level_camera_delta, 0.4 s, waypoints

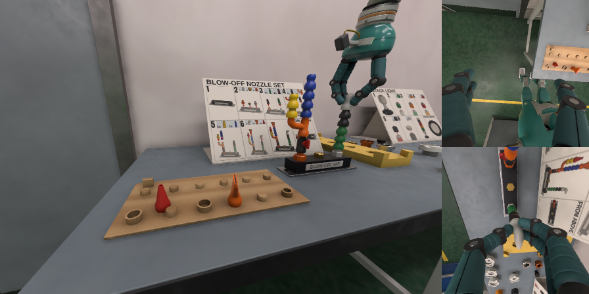R 327 -22 391, 0 99 13, -27 -12 95, 7, tips 0 -12 145, 12 13 146, -12 13 147. L -335 -173 192, 0 100 0, 96 0 27, 126, tips 0 75 145, 12 -74 147, -12 -74 147. Base. Head -16 15. Camera 165, 0 26 97, 100 0 0

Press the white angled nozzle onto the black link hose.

R500500500500500500506t500496500i500504500m500504500 L500500500 B500500500
